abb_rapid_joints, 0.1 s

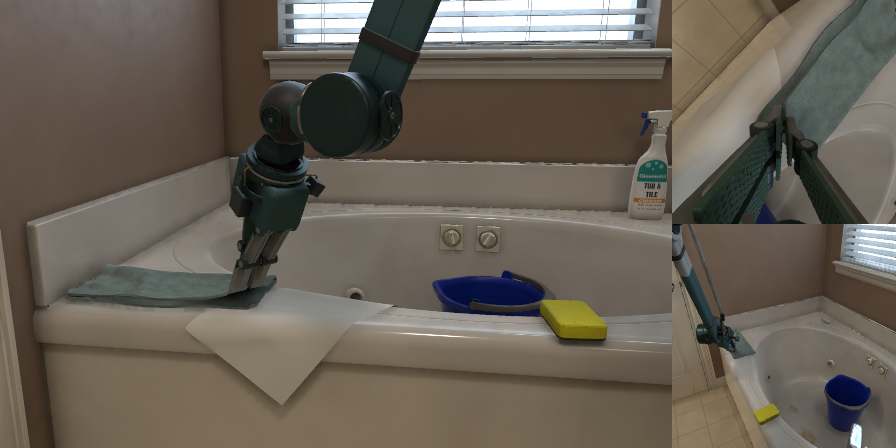R joints -20 54 156 -10 64 -68, 924 275 554, 47 0 -88, 88 1 47, 3. Torso joints 22. Camera 130 692 847, 78 -59 -23, -60 -80 0
MoveAbsJ [-20.1,53.7,155.9,-10.4,64.0,-67.9], vmax, fine, tool0;
g_MoveTo 3.0;
Set_torso [22.2];

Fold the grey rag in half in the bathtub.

MoveAbsJ [-20.2,54.1,156.5,-10.5,63.9,-67.8], vmax, fine, tool0;
g_MoveTo 1.2;
